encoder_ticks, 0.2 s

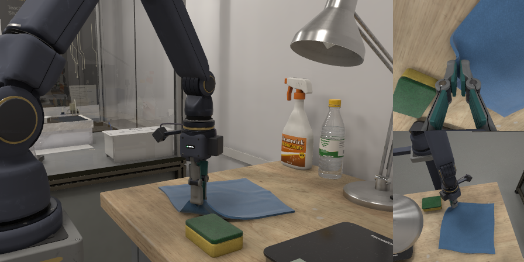R joints -25 32 -6 115 5 33 73, 467 130 925, 0 0 -100, 84 54 0, 4. Camera 90 -486 1192, 51 84 -18, 86 -52 0
1768,2417,1985,3354,2107,2426,2878,4

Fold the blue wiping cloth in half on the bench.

1764,2426,1992,3270,2092,2500,2855,0
